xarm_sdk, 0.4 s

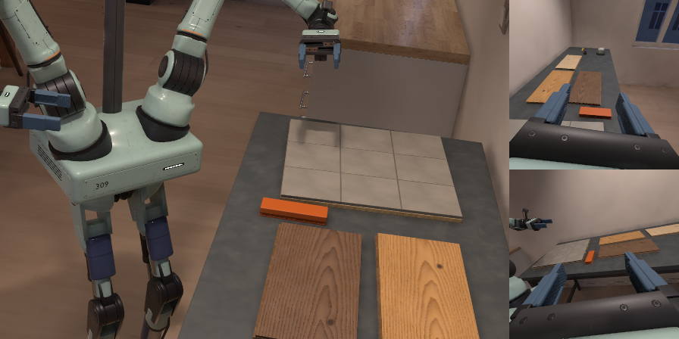R 217 -273 276, 57 82 -7, 82 -57 -5, 94. L 293 374 313, 73 -65 -18, -68 -72 -14, 74. Camera 1581 -835 968, -68 55 -49, 59 80 8
right.set_servo_cartesian([216.9, -273.1, 275.6, -144.6, -85.1, 19.7])
right.set_gripper_position(850)
left.set_servo_cartesian([293.0, 374.2, 312.8, -142.5, -76.9, -79.9])
left.set_gripper_position(667)

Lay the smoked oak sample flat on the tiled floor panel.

right.set_servo_cartesian([218.0, -273.3, 275.8, -144.8, -85.1, 19.9])
left.set_servo_cartesian([409.3, 364.6, 301.5, -144.2, -70.2, -65.9])
left.set_gripper_position(513)
